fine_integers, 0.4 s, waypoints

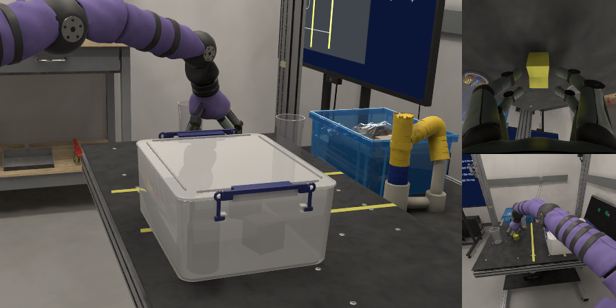R 819 -222 828, 40 0 -91, -10 99 -5, 55, tips 18 -35 147, 18 35 147, -18 35 147, -18 -36 147. Camera -396 -812 1207, 87 40 -29, 42 -91 4
81865,-22234,82791,-1529,27212,-350,5484,1842,-3540,14673,1842,3544,14684,-1842,3537,14684,-1842,-3576,14680

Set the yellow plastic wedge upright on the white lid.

81854,-22237,80915,-1526,27200,-358,3072,1842,-2164,14582,1842,2040,14544,-1842,2033,14545,-1842,-2023,14541
